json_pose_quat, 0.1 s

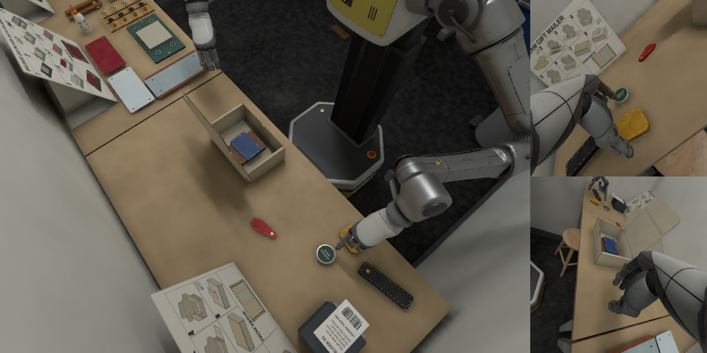R 472 -269 944, 0 0 -100, 53 85 0, 31, tips 15 27 134, 25 74 136, 7 74 135, -11 74 131. L 508 451 861, 1 0 -100, -99 14 -2, 70, tips 9 8 133, 17 -110 135, 7 -47 80, -11 -43 71. Base. Camera 775 445 1654, -21 -34 -91, -78 62 -5
{"right": {"position": [0.472, -0.269, 0.944], "rotation": [0.000, -0.274, -0.962, 0.000], "gripper": 0.031, "thumb": [0.015, 0.027, 0.134], "index": [0.025, 0.074, 0.136], "middle": [0.007, 0.074, 0.135], "ring": [-0.011, 0.074, 0.131]}, "left": {"position": [0.508, 0.451, 0.861], "rotation": [0.005, -0.654, 0.756, -0.006], "gripper": 0.070, "thumb": [0.009, 0.008, 0.133], "index": [0.017, -0.110, 0.135], "middle": [0.007, -0.047, 0.080], "ring": [-0.011, -0.043, 0.071]}, "base": [0.000, 0.000, 0.000]}

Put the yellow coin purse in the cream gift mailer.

{"right": {"thumb": [0.014, 0.027, 0.134], "index": [0.025, 0.074, 0.135]}, "left": {"position": [0.508, 0.453, 0.840], "gripper": 0.055, "thumb": [0.011, -0.003, 0.133], "index": [0.017, -0.101, 0.135], "middle": [0.007, -0.047, 0.079]}}
